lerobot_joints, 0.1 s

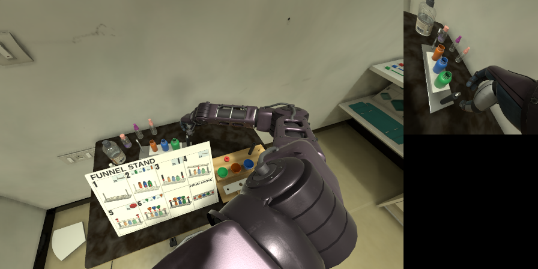R joints 28 63 -48 97 42 -45 35, 494 -323 162, 0 -2 -100, 100 5 0, 32, tips 12 17 104, 20 61 105, 6 61 105, -8 34 55, -18 33 50. Torso joints 780. Base. Head -42 52. Camera 106 -54 744, 45 -41 -79, -68 -74 0
{"j1.pos": 28.3, "j2.pos": 63.3, "j3.pos": -48.4, "j4.pos": 97.4, "j5.pos": 41.8, "j6.pos": -45.2, "j7.pos": 35.3, "grip.pos": 39, "thumb_x.pos": 12.5, "thumb_y.pos": 17.1, "thumb_z.pos": 104.5, "index_x.pos": 20.2, "index_y.pos": 61.3, "index_z.pos": 105.2, "middle_x.pos": 5.6, "middle_y.pos": 61.2, "middle_z.pos": 105.0, "ring_x.pos": -8.5, "ring_y.pos": 34.2, "ring_z.pos": 55.0, "little_x.pos": -18.1, "little_y.pos": 32.7, "little_z.pos": 50.2, "t1.pos": 780.4, "forward.pos": 0.0, "left.pos": 0.0, "turn_left.pos": 0.0, "pan.pos": -42.5, "tilt.pos": 52.4}

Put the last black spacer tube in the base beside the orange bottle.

{"j1.pos": 23.9, "j2.pos": 72.5, "j3.pos": -44.9, "j4.pos": 105.3, "j5.pos": 42.2, "j6.pos": -47.0, "j7.pos": 44.9, "grip.pos": 40, "thumb_x.pos": 12.4, "thumb_y.pos": 16.9, "thumb_z.pos": 104.5, "index_x.pos": 20.2, "index_y.pos": 61.5, "index_z.pos": 105.1, "middle_x.pos": 5.6, "middle_y.pos": 60.7, "middle_z.pos": 104.9, "ring_x.pos": -8.5, "ring_y.pos": 34.2, "ring_z.pos": 55.1, "little_x.pos": -17.7, "little_y.pos": 32.7, "little_z.pos": 49.5, "t1.pos": 780.4, "forward.pos": -0.1, "left.pos": 0.0, "turn_left.pos": 0.0, "pan.pos": -42.4, "tilt.pos": 52.4}
